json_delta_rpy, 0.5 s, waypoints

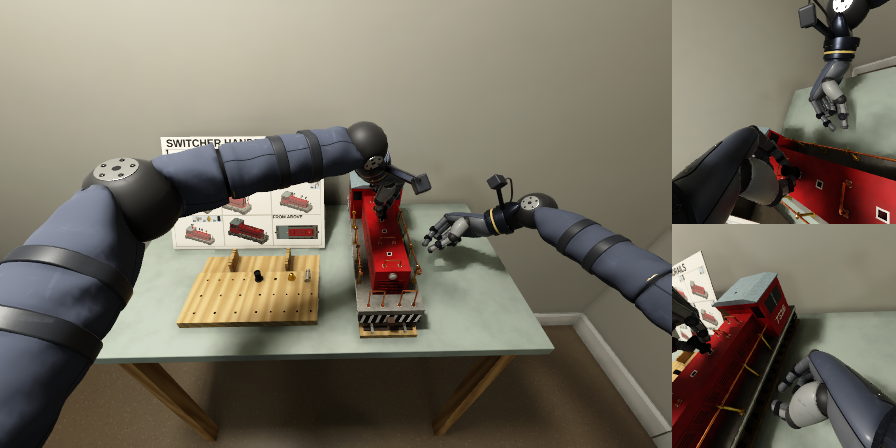R 615 -240 888, -30 75 -59, 95 14 -29, 4, tips 15 32 125, 16 60 125, 6 43 74, -10 40 66, -21 39 59. L 634 -119 985, 11 9 -99, -74 67 -2, 3, tips 15 -33 124, 16 -59 125, 7 -44 66, -10 -42 59, -21 -40 53. Base. Camera 135 -2 1372, 76 -2 -65, -2 -100 0

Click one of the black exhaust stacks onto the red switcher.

{"right": {"position": {"x": -0.6, "y": 0.3, "z": 0.6}, "thumb": {"thumb_x": 0.1, "thumb_y": -0.2, "thumb_z": -0.7}, "index": {"index_x": -0.5, "index_y": -0.4, "index_z": -0.1}, "middle": {"middle_x": 0.0, "middle_y": 0.2, "middle_z": -0.5}, "ring": {"ring_x": 0.0, "ring_y": 0.0, "ring_z": 0.1}, "little": {"little_x": 0.2, "little_y": 0.0, "little_z": 0.1}}, "left": {"position": {"x": -0.7, "y": 0.4, "z": -4.8}, "rotation": {"roll": -0.1, "pitch": -0.1, "yaw": 0.0}, "grip": 0.00, "thumb": {"thumb_x": 1.0, "thumb_y": -4.6, "thumb_z": -1.3}, "index": {"index_x": 0.4, "index_y": 4.3, "index_z": -1.1}, "middle": {"middle_x": -0.1, "middle_y": 0.1, "middle_z": -0.2}, "ring": {"ring_x": -0.1, "ring_y": -0.1, "ring_z": 0.2}, "little": {"little_x": 0.5, "little_y": 0.0, "little_z": -0.1}}}
